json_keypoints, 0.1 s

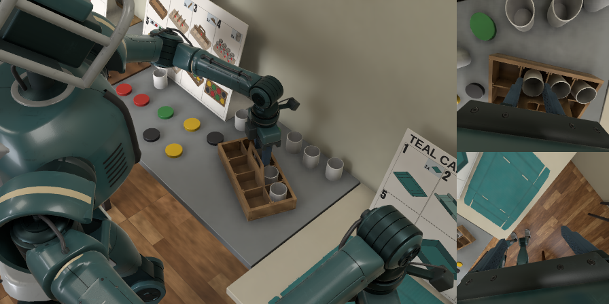R 500 -344 343, 0 0 -100, 0 -100 0, 110. L 440 258 63, 0 0 -100, 24 -97 0, 41. Base. Camera 269 -727 1124, 6 68 -73, 100 -8 1
{"right": {"points": [500.1, -344.2, 463.1, 500.2, -279.1, 343.1, 500.0, -409.1, 343.1]}, "left": {"points": [439.6, 257.8, 183.5, 446.9, 228.4, 63.5, 432.3, 287.2, 63.5]}, "base": [0.0, 0.0, 0.000]}

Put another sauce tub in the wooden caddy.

{"left": {"points": [439.6, 257.8, 177.5, 446.5, 230.0, 57.5, 432.7, 285.6, 57.5]}}
